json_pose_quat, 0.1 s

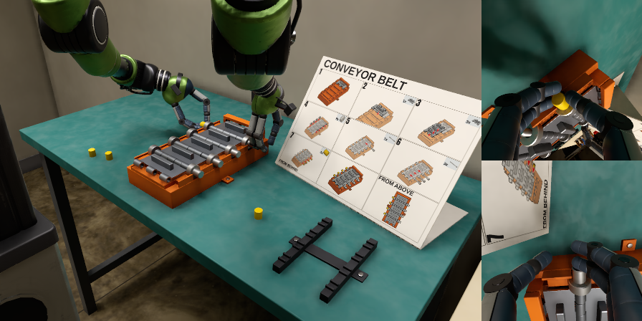R 574 142 909, 0 0 -100, -100 0 0, 23, tips 0 -21 146, 12 20 146, -12 20 147. L 558 359 905, 25 -58 -77, 72 -42 55, 8, tips 0 12 144, 12 -9 145, -12 -16 147. Base. Camera -154 -415 1379, 65 57 -50, 66 -75 0
{"right": {"position": [0.574, 0.142, 0.909], "rotation": [0.001, -0.706, 0.708, 0.000], "gripper": 0.023, "thumb": [0.000, -0.021, 0.146], "index": [0.012, 0.020, 0.146], "middle": [-0.012, 0.020, 0.147]}, "left": {"position": [0.558, 0.359, 0.905], "rotation": [0.336, 0.842, 0.421, -0.022], "gripper": 0.008, "thumb": [0.000, 0.012, 0.144], "index": [0.012, -0.009, 0.145], "middle": [-0.012, -0.016, 0.147]}, "base": [0.000, 0.000, 0.000]}

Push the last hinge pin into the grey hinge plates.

{"right": {"position": [0.574, 0.143, 0.909], "rotation": [0.001, -0.705, 0.709, 0.001], "gripper": 0.024, "index": [0.012, 0.021, 0.147], "middle": [-0.012, 0.020, 0.146]}, "left": {"position": [0.557, 0.360, 0.904], "rotation": [0.336, 0.842, 0.421, -0.023], "gripper": 0.007, "thumb": [0.000, 0.012, 0.145], "index": [0.012, -0.010, 0.145], "middle": [-0.012, -0.010, 0.146]}}
